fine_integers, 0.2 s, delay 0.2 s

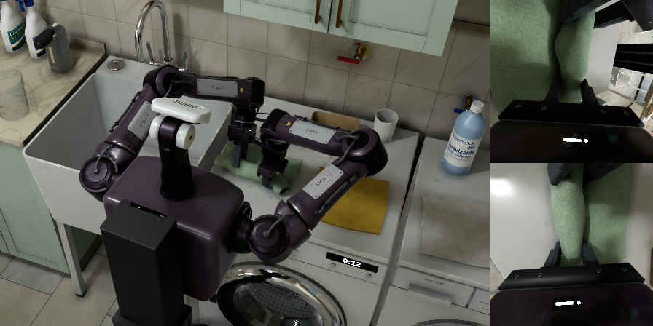R 470 -72 25, 18 13 -98, 98 -5 17, 37. L 484 36 35, -51 -12 -85, -86 3 51, 36. Base. Camera -737 -508 1361, 65 28 -70, 41 -91 1
47006,-7175,2540,22358,21416,3424,3736,48429,3563,3492,18682,-18703,-3994,3606,0,0,0

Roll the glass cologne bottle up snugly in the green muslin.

46985,-7189,2522,22315,21450,3419,3015,48419,3553,3517,18633,-18735,-3999,5206,-10,21,3
